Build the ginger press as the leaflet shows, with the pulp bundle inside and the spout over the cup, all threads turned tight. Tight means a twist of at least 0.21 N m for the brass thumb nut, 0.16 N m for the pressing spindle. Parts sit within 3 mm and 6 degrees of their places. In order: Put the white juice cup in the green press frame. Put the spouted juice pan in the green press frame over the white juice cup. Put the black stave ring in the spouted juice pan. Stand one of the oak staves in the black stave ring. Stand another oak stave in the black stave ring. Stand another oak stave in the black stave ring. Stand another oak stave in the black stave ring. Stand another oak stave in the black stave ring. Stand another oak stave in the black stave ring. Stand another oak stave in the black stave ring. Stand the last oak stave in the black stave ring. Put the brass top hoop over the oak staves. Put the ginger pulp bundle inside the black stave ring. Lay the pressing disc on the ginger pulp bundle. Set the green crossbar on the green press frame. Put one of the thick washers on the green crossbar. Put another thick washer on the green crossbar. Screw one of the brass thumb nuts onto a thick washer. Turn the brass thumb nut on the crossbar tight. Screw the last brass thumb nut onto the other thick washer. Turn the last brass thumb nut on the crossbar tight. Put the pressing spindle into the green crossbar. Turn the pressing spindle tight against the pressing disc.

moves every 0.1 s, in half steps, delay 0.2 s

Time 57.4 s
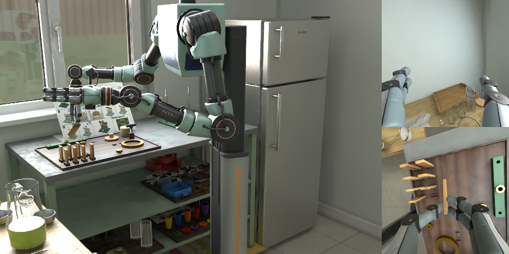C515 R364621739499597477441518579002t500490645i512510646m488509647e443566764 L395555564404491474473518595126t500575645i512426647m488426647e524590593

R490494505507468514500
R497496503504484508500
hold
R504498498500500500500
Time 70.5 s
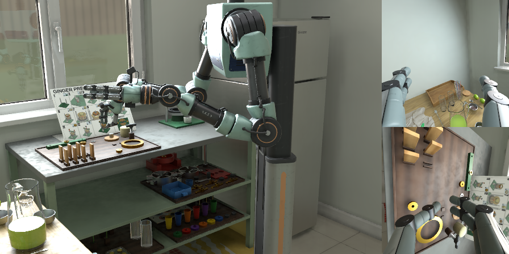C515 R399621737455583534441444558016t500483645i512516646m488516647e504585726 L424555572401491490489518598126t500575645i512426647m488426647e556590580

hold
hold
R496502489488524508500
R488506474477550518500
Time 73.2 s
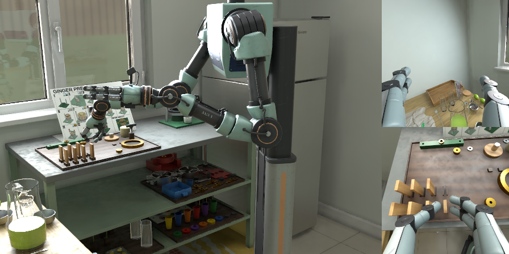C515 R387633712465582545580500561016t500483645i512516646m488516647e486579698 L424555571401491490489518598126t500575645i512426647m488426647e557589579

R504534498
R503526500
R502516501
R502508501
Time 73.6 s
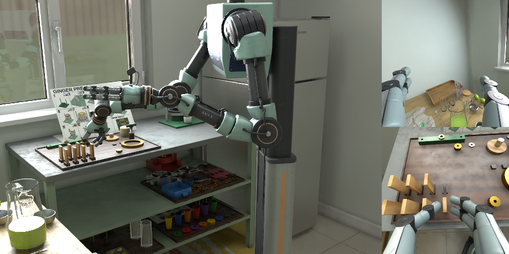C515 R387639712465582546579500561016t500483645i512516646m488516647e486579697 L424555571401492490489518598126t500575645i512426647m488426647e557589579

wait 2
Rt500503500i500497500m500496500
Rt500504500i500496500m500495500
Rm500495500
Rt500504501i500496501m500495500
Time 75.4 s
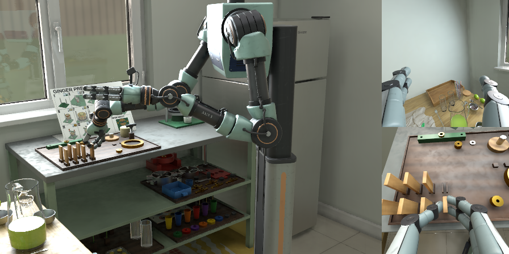C515 R387640712465582546579500561002t500490645i512509647m488509647e486579698 L424555571401491490489518598126t500575645i512426647m488426647e557589579

R511440525500494500500
R518432544498490499500
R527432567498486499500
R532432582498482499500
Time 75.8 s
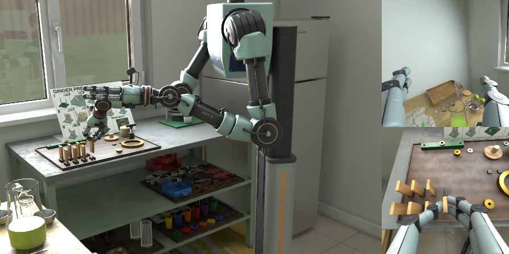C515 R388630714464582545578500563002t500490645i512509647m488509647e488580699 L424555571401491490489518598126t500575645i512426647m488426647e557589579

R536438585501480498500
R530446575501480498500
R525456558503482497500
R518468541503486497500
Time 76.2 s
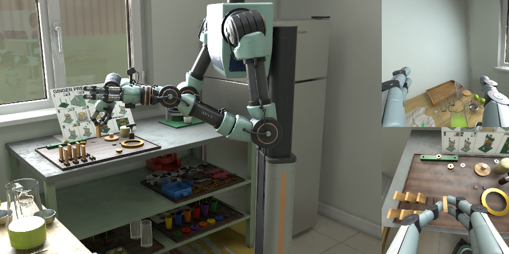C515 R394617728459582540570500572002t500490645i512509647m488509647e495584714 L424555571401491490489518598126t500575645i512426647m488426647e557589579

R510482522
hold
R503498500
hold
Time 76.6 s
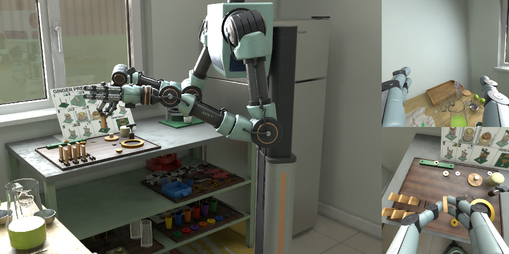C515 R397610738457582537562498578002t500490645i512509647m488509647e499583726 L424555571401491490489518598126t500575645i512426647m488426647e556589579

hold
B500495492
B501486479
B502475464
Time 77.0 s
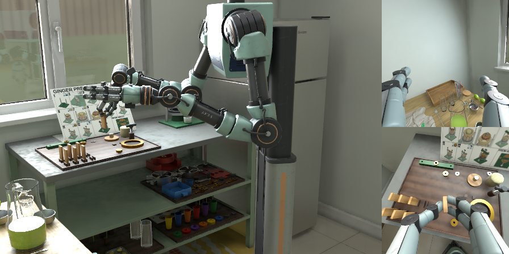C515 R397610738457582537562498578002t500490645i512509647m488509647e499583726 L424555571401492490489518598126t500575645i512426647m488426647e556590579

B502465451
B501456438
B501452431
B501448425
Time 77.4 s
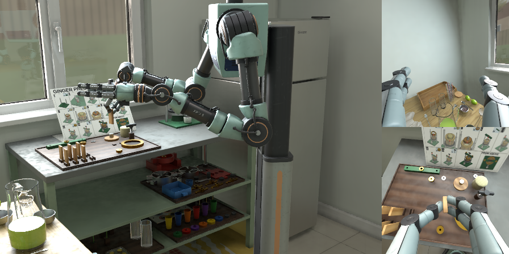C515 R405610759461582541569497572002t500490645i512509647m488509647e504583740 L416556590400491499498517598126t500575645i512426647m488426647e548590588

B501447423
B501448423
B501452429
B501458439
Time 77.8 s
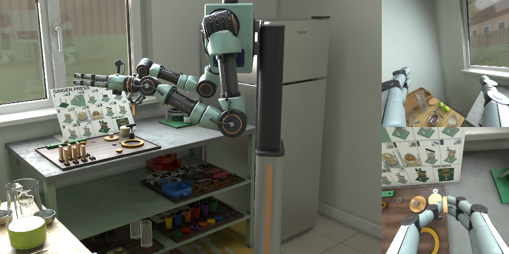C515 R428611809470583548583498556002t500490645i512509647m488509647e522583768 L405555642402492520518518597126t500575645i512426647m488426647e534589611

R501496496502500501500 B501465450
B501474461
R501494490 B501485477
hold
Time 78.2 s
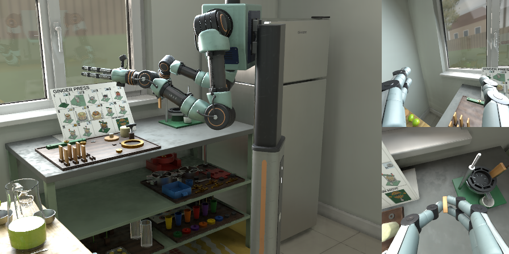C515 R457611848479583552591498540002t500490645i512509647m488509647e542583790 L404555688407492537535518592126t500575645i512426647m488426647e525590633

hold
hold
hold
hold
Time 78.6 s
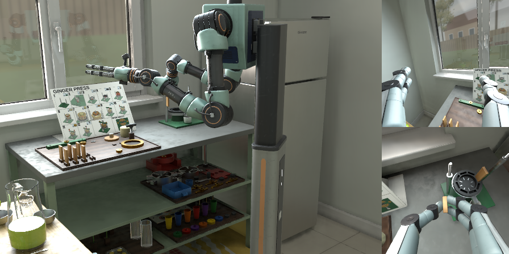C515 R465610855481582553593498537002t500490645i512509647m488509647e547584794 L405555697409491541539518590126t500575645i512426647m488426647e523589637

hold
hold
hold
hold
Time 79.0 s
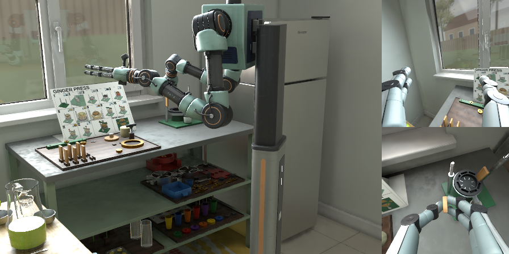C515 R464610854481582554593498537002t500490645i512509647m488509647e546583794 L404555696409491541539518590126t500575645i512426647m488426647e523590638

hold
R520506532500488497500
R538516566502476494500
R546524597502468494500
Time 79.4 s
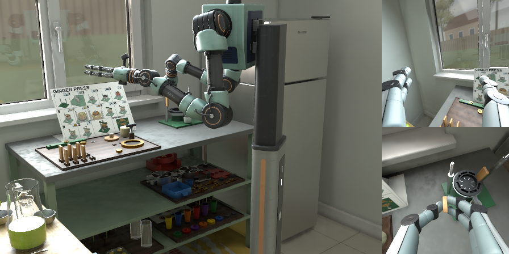C515 R464610854481582554593498537002t500490645i512509647m488509647e546583794 L404555696409491541539518590126t500575645i512426647m488426647e523590638

R537526599503468497500
R516524584502476501500
R497524560499482504500
R489520532499490504500
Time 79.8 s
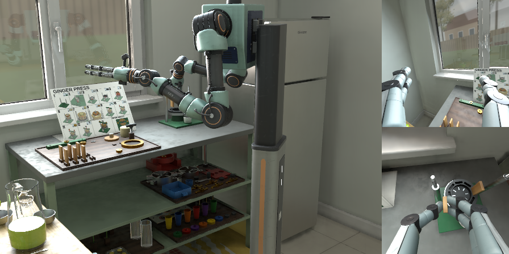C515 R471615871474582550584494554002t500490645i512509647m488509647e558577808 L405555697409491541539518590126t500575645i512426647m488426647e523589638

R491516514500494503500
R496508502
hold
hold
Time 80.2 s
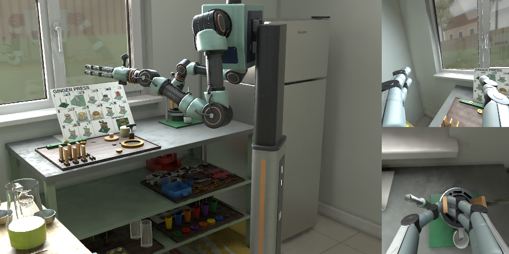C515 R469620880468582547579496561002t500490645i512509647m488509647e557574812 L404555696409492541539518590126t500575645i512426647m488426647e523590638

hold
hold
hold
hold
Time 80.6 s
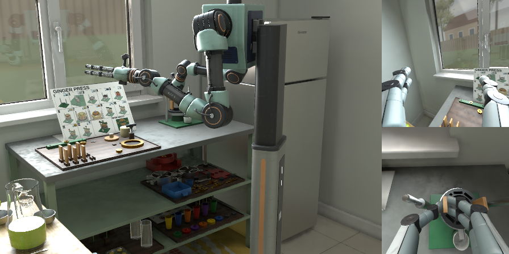C515 R470621880467582547579496561002t500490645i512509647m488509647e557574812 L405555696409491541539518590126t500575645i512426647m488426647e523589638

R500496497
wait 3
R503500497
R501506498
R503510500500502500500
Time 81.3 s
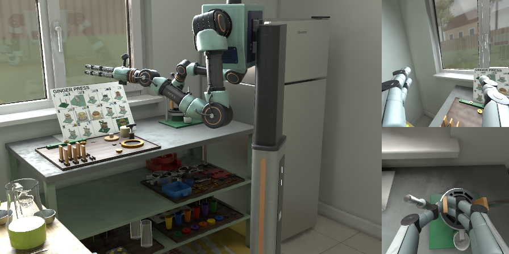C515 R469620880467582547579496561002t500490645i512509647m488509647e557574812 L404555696409491541539518590126t500575645i512426647m488426647e523590638

R503510500
R503508497
R503508497
R501510498
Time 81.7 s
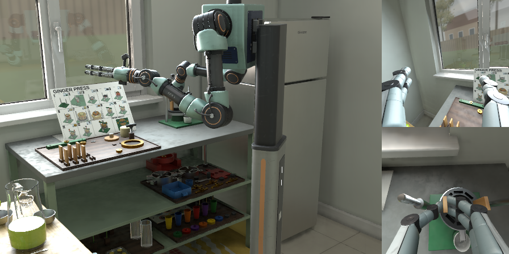C515 R469622880468582547579496561002t500490645i512509647m488509647e557575811 L404555696409492541539518590126t500575645i512426647m488426647e523590638

R501510498
R501510498t500520490i500483492m500482491
R501508498
R501506498
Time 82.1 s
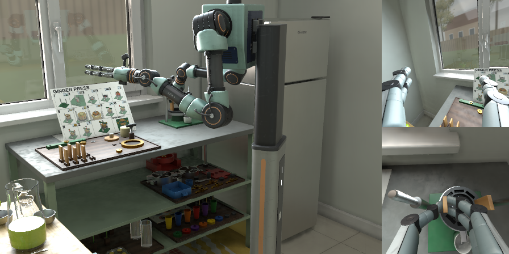C515 R469625880468582547579496561002t500490645i512509647m488509647e556575810 L405555696409491541539518590126t500575645i512426647m488426647e523590638

R501504498
hold
hold
hold
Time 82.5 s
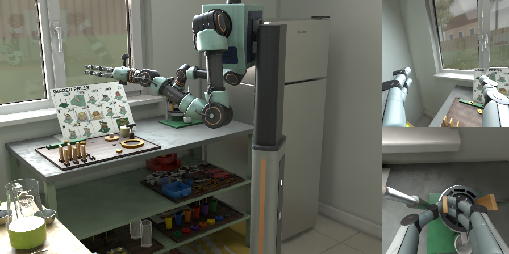C515 R469627880468582547579496561002t500490645i512509647m488509647e556576810 L404555696409492541539518590126t500575645i512426647m488426647e523589638

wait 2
Rt500513494i500489495m500488494
Rt500503499i500497499m500497499
Rt500499500i500501500m500501500
Rt500498500i500502500m500502500
Rt500497500i500503500m500503500
Rt500496500i500505500m500505500
Rt500496500
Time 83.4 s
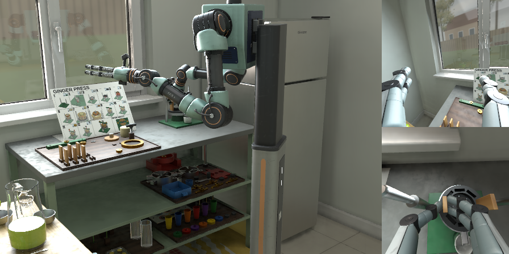C515 R469627880468582547579496561007t500487646i512511647m488511647e556576810 L404555696409491541539518590126t500575645i512426647m488426647e523590638

Rt500498500
Ri500501500
hold
R501492498t500499500i500501500m500501500
R501474498
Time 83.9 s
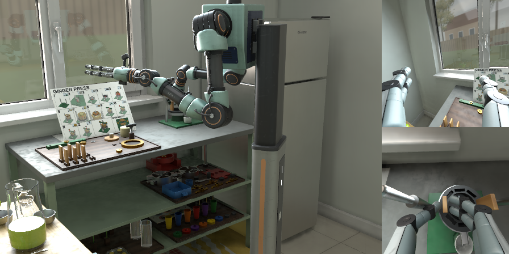C515 R469627880468582547579496561015t500484646i512515647m488515647e556576810 L404555696409491541539518590126t500575645i512426647m488426647e523590638

R503458497
R504458495500502500500
R506470492494506500500
R512482486489510501500
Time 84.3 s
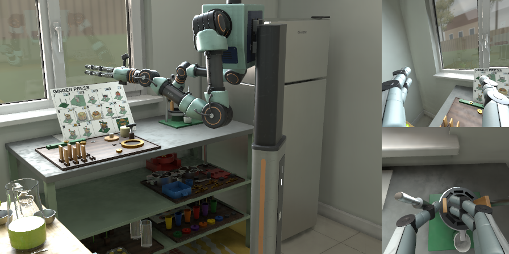C515 R470622880468582548579496561016t500483646i512516647m488516647e557575811 L404555696409491541539518590126t500575645i512426647m488426647e523590638

R520490480482518500500
R537504466469530497500
R547514453458540494500
R550520450458544491500
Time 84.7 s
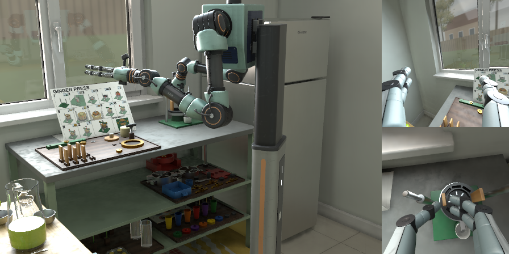C515 R473619877472586542585502552016t500483646i512516647m488516647e558574813 L404555696409492541539518590126t500575645i512426647m488426647e523590638

R542520460467536490500
R525512477480522493500
R508502491
hold
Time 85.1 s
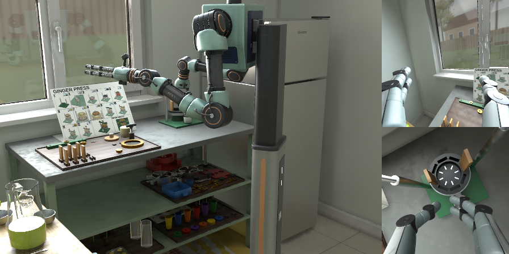C515 R482624868486596524596507527016t500483646i512516647m488516647e559572814 L405555696409491541539518590126t500575645i512426647m488426647e523590638

hold
B500500501
B500502507
B501505517
B502509529
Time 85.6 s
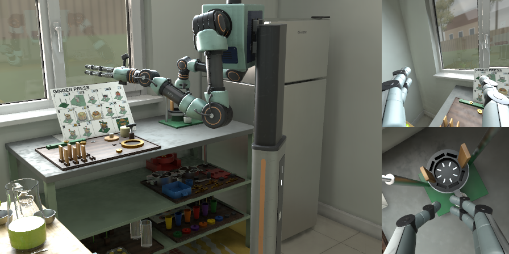C515 R482624868487597523597507525016t500483646i512516647m488516647e558572814 L404555696409491541539518590126t500575645i512426647m488426647e523590638

B502512539
B502516550
B502519559
B503521566
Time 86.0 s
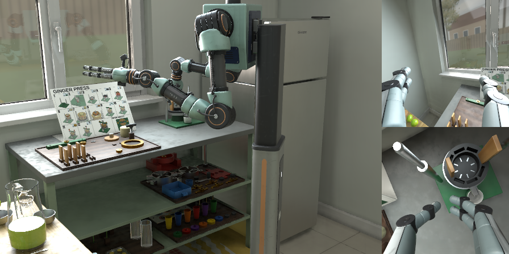C515 R468624860485597521594507532016t500483646i512516647m488516647e548572812 L404555683406492534532518593126t500575645i512426647m488426647e526589633

B503522572
B503524579
B502525583
B502526585
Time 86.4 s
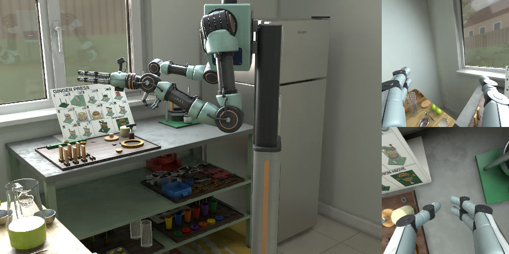C515 R437624833482597519587507549016t500483646i512516647m488516647e524572801 L405555648402492516515518597126t500575645i512426647m488426647e535589621

B503526584
B503526582
B503526582
B502524577
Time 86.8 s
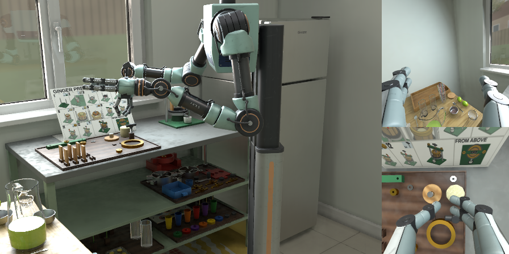C515 R405624793478597514573507568016t500483646i512516647m488516647e497572782 L417555605401492493492518598126t500575645i512426647m488426647e550589610

B503521570
B502519564
B502516554
B502514545
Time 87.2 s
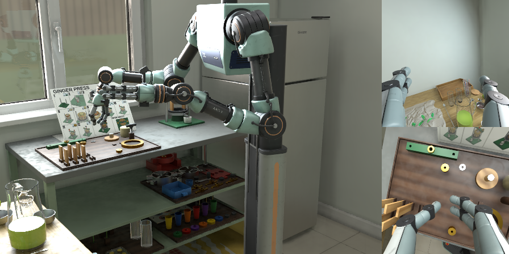C515 R384624748475597509557507582016t500483646i512516647m488516647e476572759 L437555568405492471470518594126t500575645i512426647m488426647e566589602

B502511534
B501507524
B500503512
hold
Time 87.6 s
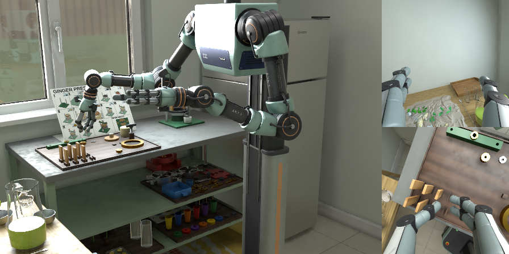C515 R376624720474596505545507589016t500483646i512516647m488516647e467572742 L454555549409491459458518589126t500575645i512426647m488426647e576589599

hold
hold
hold
hold
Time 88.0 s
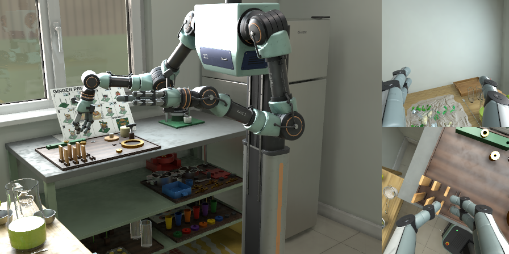C515 R375624716474596505543507590016t500483646i512516647m488516647e465572740 L456555546410491457456518588126t500575645i512426647m488426647e578589599

hold
hold
hold
R493504505495518490500
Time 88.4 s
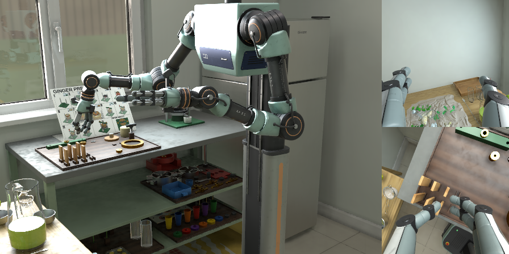C515 R375624716474597505543507590016t500483646i512516647m488516647e465572740 L456555546410492457456518588126t500575645i512426647m488426647e577590599

R482512509488536480500
R475518511486550473500
R475520511488554471500
R481522507491546477500
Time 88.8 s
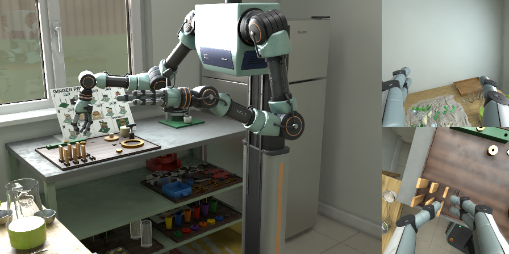C515 R374625717481598504554507584016t500483646i512516647m488516647e461571736 L456555546410491457456518588126t500575645i512426647m488426647e577590599

R489522507494532485500
R499514504499516492500
hold
hold
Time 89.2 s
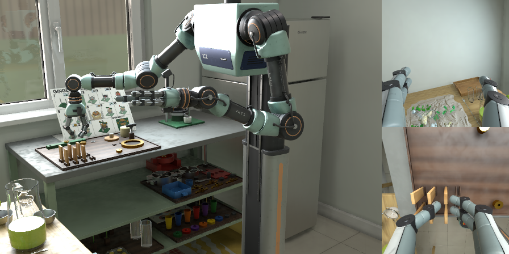C515 R369631718499600500578501562016t500483646i512516647m488516647e450564727 L456555546410492457456518588126t500575645i512426647m488426647e577590599

hold
R503516500499500502500
R504532498
R504534498
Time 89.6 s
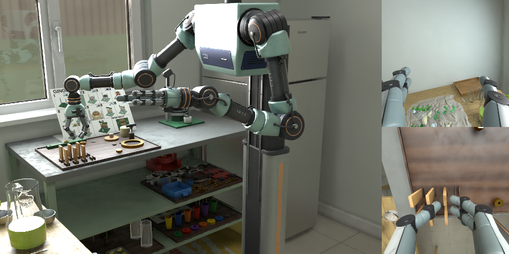C515 R369631719500600500580500561016t500483646i512516647m488516647e448563726 L456555546410491457456518588126t500575645i512426647m488426647e578589599

R504526498
R503516500
R503506500
hold
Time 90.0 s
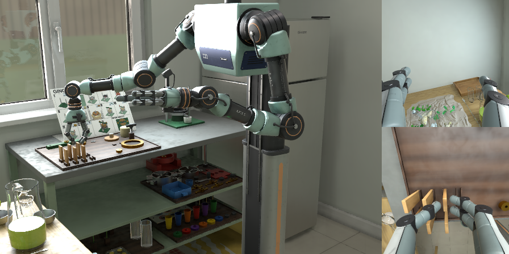C515 R370638718500600499580501561016t500483646i512516647m488516647e448563724 L456555546410492457456518588126t500575645i512426647m488426647e578589599

hold
Rt500505500i500495500m500494500
Rt500506500i500494500
Rt500506499i500494499m500493499
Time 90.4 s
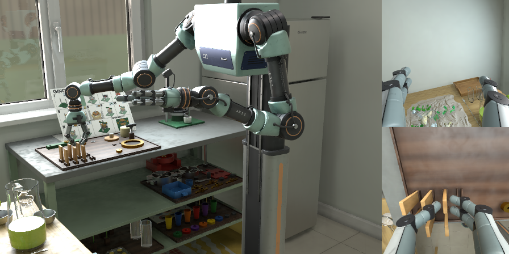C515 R370639718500600499580501561016t500483646i512516647m488516647e448563723 L456555546410491457456518588126t500575645i512426647m488426647e578589599

Rt500506499i500493499m500493499
Rt500501500i500494500m500496500
Rt500505498i500496498m500496498
Rt500513493i500491495m500491495
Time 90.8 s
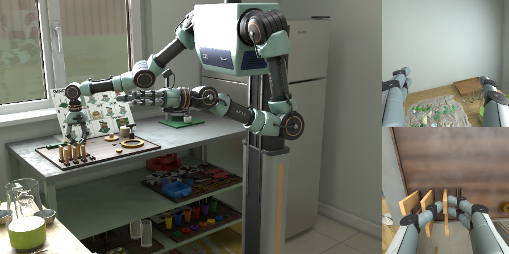C515 R370639718500600499580501561005t500488646i512510647m488510647e448563723 L456555546410492457456518588126t500575645i512426647m488426647e578589599

Rt500521489i500487493m500485493
Rt500521489i500485493m500484493
hold
Rm500484492
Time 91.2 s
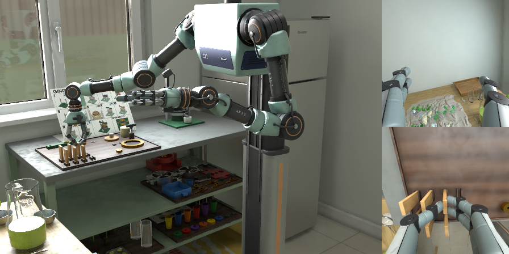C515 R370639719500600499580501561002t500490645i512509646m488509647e448563723 L456555546410492457456518588126t500575645i512426647m488426647e578589599

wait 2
R503486500
R503472500
R502454501500494500500
R500444503500486500500
R491436508500466500500
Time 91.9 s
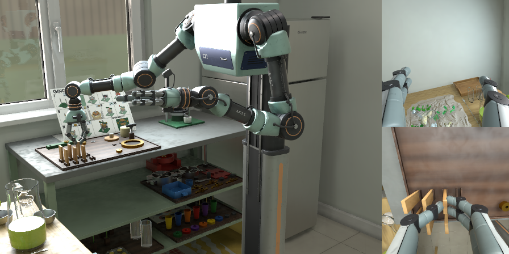C515 R369636719500600500580501561002t500490645i512509646m488509646e448564724 L456555546410492457456518588126t500575645i512426647m488426647e578589599

R483430511501446498500
R474430512500428500500
R471432512500416500500
R467434511500412503500
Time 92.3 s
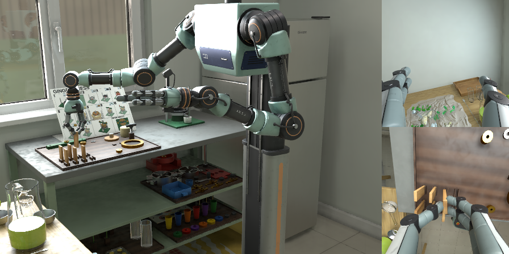C515 R367624720500600500564500577002t500490645i512509646m488509646e447561727 L456555546410491457456518588126t500575645i512426647m488426647e578589599

R467436508500412506500
R471444504500420506500
R475452502500428506500
R479464500500444506500
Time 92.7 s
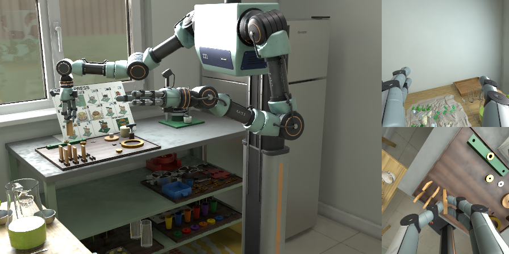C515 R360612722498600499510501599002t500490645i512509646m488509646e441554726 L456555546410492457456518588126t500575645i512426647m488426647e578589599

R486472501502458504500
R494482500500476503500
hold
hold
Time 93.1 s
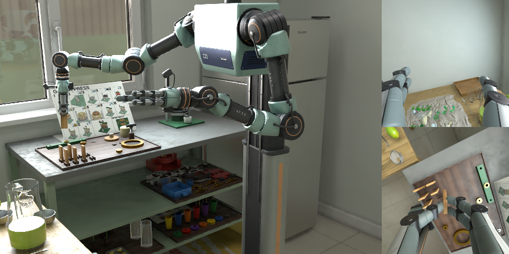C515 R355604723495600499468500595002t500490645i512509646m488509646e438548725 L456555546410492457456518588126t500575645i512426647m488426647e578589599

hold
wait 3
R506498500
hold
hold
